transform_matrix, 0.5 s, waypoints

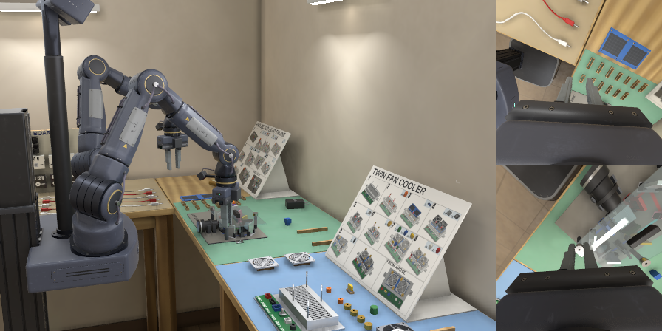R 455 -74 63, 0 0 -100, 63 77 0, 16. L 365 366 161, 0 0 -100, 94 34 0, 27. Base. Camera 29 -1672 605, 29 93 -21, 95 -30 0
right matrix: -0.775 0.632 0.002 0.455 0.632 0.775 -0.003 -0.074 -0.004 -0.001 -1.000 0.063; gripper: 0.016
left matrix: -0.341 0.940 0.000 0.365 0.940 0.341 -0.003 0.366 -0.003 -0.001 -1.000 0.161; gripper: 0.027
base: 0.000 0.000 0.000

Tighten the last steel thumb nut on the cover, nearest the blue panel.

right matrix: 0.254 0.967 -0.001 0.455 0.967 -0.254 -0.001 -0.073 -0.002 -0.001 -1.000 0.063; gripper: 0.000
left matrix: -0.341 0.940 0.000 0.365 0.940 0.341 -0.002 0.366 -0.002 -0.001 -1.000 0.161
